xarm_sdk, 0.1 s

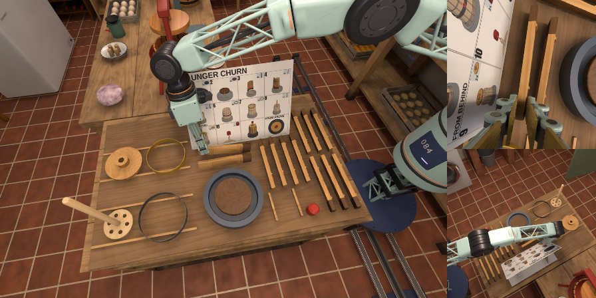R 1033 -134 899, -14 24 -96, -4 97 25, 15. Camera 1009 291 1593, -6 -50 -86, -99 16 -2
arm.set_servo_cartesian([1033.4, -134.4, 898.8, 165.2, -7.3, -175.6])
arm.set_gripper_position(75)

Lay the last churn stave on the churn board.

arm.set_servo_cartesian([1037.6, -134.8, 882.8, 165.3, -2.3, -178.7])
arm.set_gripper_position(0)
